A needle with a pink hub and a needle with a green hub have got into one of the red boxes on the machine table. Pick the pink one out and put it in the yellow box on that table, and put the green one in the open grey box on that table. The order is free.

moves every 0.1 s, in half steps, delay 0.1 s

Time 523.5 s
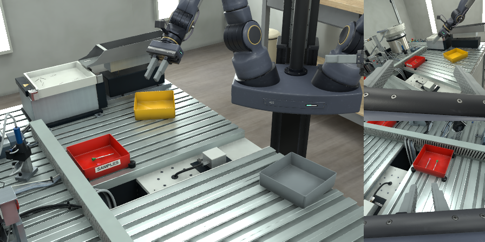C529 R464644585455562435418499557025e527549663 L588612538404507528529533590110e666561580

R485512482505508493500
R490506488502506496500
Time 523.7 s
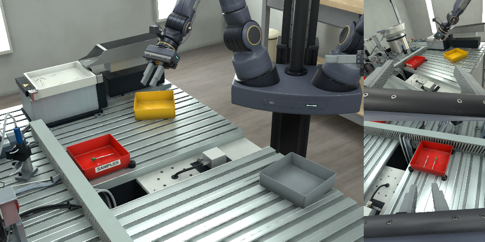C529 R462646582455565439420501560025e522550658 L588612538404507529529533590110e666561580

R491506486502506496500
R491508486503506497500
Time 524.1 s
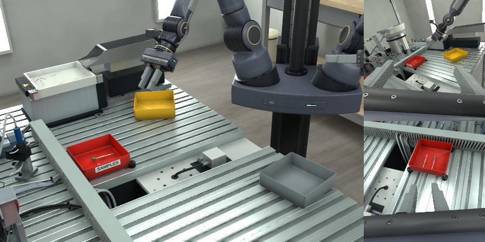C529 R459648578455568443422502563025e517551654 L588612538404507529529533590110e666561580

R493506488503506497500e504498461
R490504485504506499500
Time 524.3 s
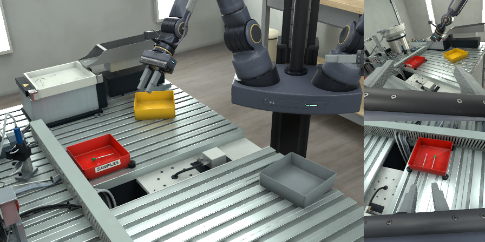C529 R459649577455569443423503564025e517551653 L588612538404507529529533590110e666561580

R487504482504508499500
R481510474506510495500
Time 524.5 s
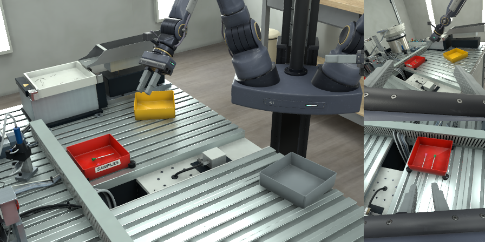C529 R458650576455570445424502565025e517551650 L588612538404507529529533590110e666561580

R470526457511516488500
R454542439516524482500
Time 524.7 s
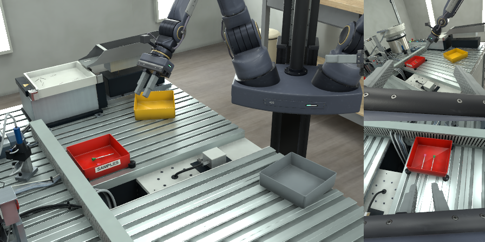C529 R456651572454573449427502568025e518551644 L588612538404507529529533590110e666561580

R450550427517526480500e467540382
R445552428519526482500e451554398
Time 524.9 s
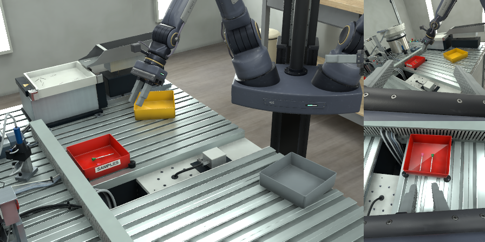C529 R451656565456579458434503575025e516553632 L588612538404507528529533590110e666561580

R442552431519526482500e441566411
R444552432514522483500e437574425
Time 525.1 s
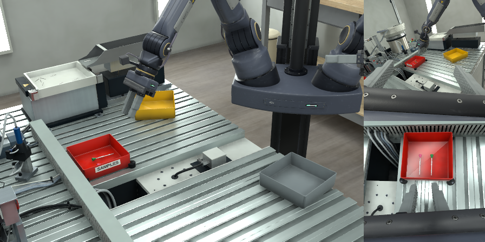C529 R445662557458585468441501581025e511558621 L588612538404507528529533590110e666561580

R451554442509516490500e439574442
R462552454505508493500e447568458
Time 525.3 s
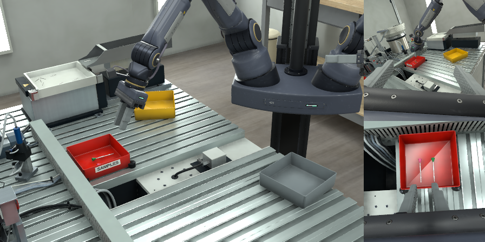C529 R438669548461589477449500586025e501570610 L588612538404507528529533590110e666561580

R473542468e460552476
R483528483500500500500e473534489
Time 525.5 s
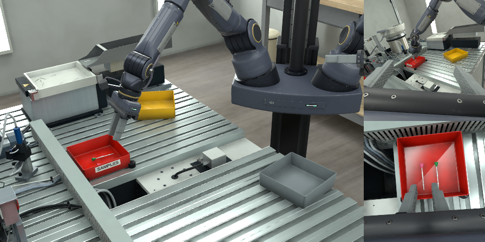C529 R435674545462590478450500587025e499573608 L588612538404507528529533590110e666561580

R492512494e486516496
hold
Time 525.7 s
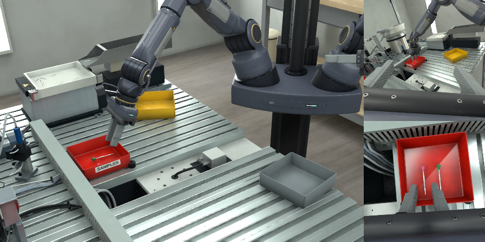C529 R434676544462590479450500587025e496577607 L588612538404507529529533590110e666561580

R500496500498500501500
hold
R500502500
